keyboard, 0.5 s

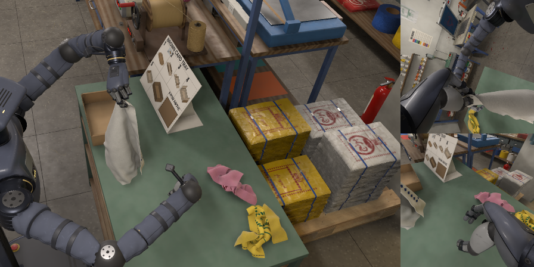R 46 1238 909, -46 86 22, 56 9 83, 45, tips 15 17 124, 24 77 126, 6 77 125, -10 41 66, -21 39 59. L -159 962 1047, 36 92 -13, 11 9 99, 0, tips 13 -38 125, 24 -46 124, 6 -49 126, -10 -43 56, -22 -42 51. Base. Camera 2270, 8 72 69, 99 -11 0

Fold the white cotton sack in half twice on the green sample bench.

-
